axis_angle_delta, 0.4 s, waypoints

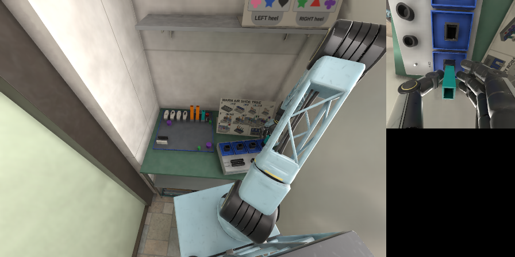R 451 -454 147, -2 -2 -100, 100 -9 -2, 27, tips 0 -26 175, 30 31 178, 0 24 179, -30 31 179. Base. Camera 15 186 951, 62 -14 -77, -22 -98 0

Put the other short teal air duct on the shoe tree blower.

position: 0.0 0.0 6.1; gripper: 3.0; thumb: 0.0 -0.1 0.0; index: 0.0 -0.3 0.0; middle: 0.0 0.2 -0.1; ring: 0.0 -0.3 0.0
base: 0.0 0.0 0.0
